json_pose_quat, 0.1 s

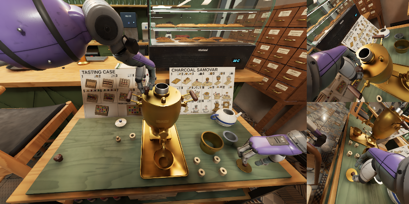R 316 -402 69, 0 0 -100, 46 89 0, 28, tips 15 26 124, 23 68 125, 6 68 126, -10 40 66. L 536 -32 288, 0 0 -100, -69 72 0, 21, tips 16 -28 124, 24 -64 125, 7 -65 126, -10 -42 58. Base. Head -8 37. Camera 196 -12 479, 79 -11 -60, -14 -99 0
{"right": {"position": [0.316, -0.402, 0.069], "rotation": [0.002, -0.236, -0.972, 0.000], "gripper": 0.028, "thumb": [0.015, 0.026, 0.124], "index": [0.023, 0.068, 0.125], "middle": [0.006, 0.068, 0.126], "ring": [-0.010, 0.040, 0.066]}, "left": {"position": [0.536, -0.032, 0.288], "rotation": [0.000, -0.371, 0.929, 0.001], "gripper": 0.021, "thumb": [0.016, -0.028, 0.124], "index": [0.024, -0.064, 0.125], "middle": [0.007, -0.065, 0.126], "ring": [-0.010, -0.042, 0.058]}, "base": [0.000, 0.000, 0.000], "head": [-0.139, 0.647]}

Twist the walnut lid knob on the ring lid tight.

{"right": {"index": [0.023, 0.068, 0.126]}, "left": {"position": [0.535, -0.032, 0.287], "rotation": [0.000, -0.519, 0.855, 0.001], "gripper": 0.024, "thumb": [0.016, -0.026, 0.124], "index": [0.024, -0.066, 0.125], "middle": [0.007, -0.067, 0.126], "ring": [-0.010, -0.042, 0.059]}}
